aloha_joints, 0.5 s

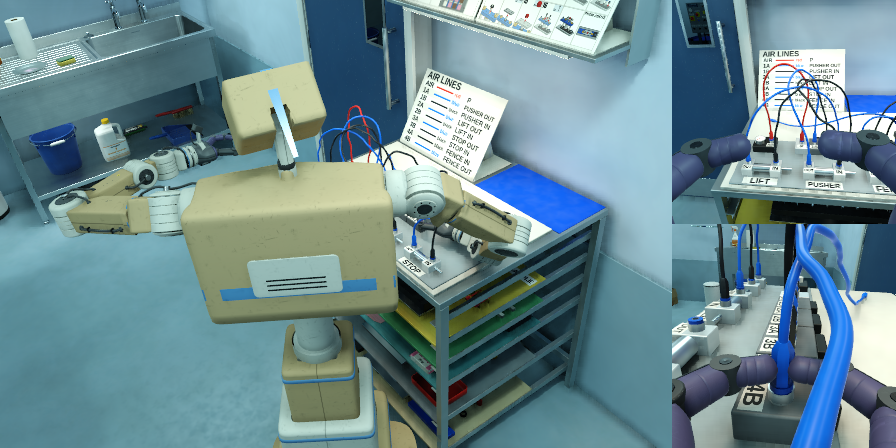R joints 15 52 -59 70 27 37 149, 472 -324 70, 79 61 -4, 61 -79 0, 5, tips 0 -12 130, 0 10 132. L joints 60 74 -62 121 -8 4 172, 479 203 378, 64 -76 -8, -76 -64 0, 40, tips 0 29 130, 0 -28 131. Torso joints 590. Base. Camera -1069 -177 1157, 81 7 -58, 1 -99 -10
[1.040, 1.290, -1.087, 2.119, -0.138, 0.061, 2.996, 0.32, 0.000, 0.029, 0.130, 0.000, -0.028, 0.131, 0.264, 0.901, -1.035, 1.221, 0.468, 0.654, 2.595, 0.04, 0.000, -0.012, 0.130, 0.000, 0.010, 0.132, 0.590, 0.000, 0.000, 0.000]

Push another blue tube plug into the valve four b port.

[1.041, 1.292, -1.087, 2.122, -0.138, 0.060, 2.997, 0.32, 0.000, 0.029, 0.131, 0.000, -0.028, 0.131, 0.258, 0.918, -1.037, 1.250, 0.461, 0.633, 2.593, 0.00, 0.000, -0.005, 0.126, 0.000, -0.004, 0.122, 0.589, 0.000, 0.000, 0.000]
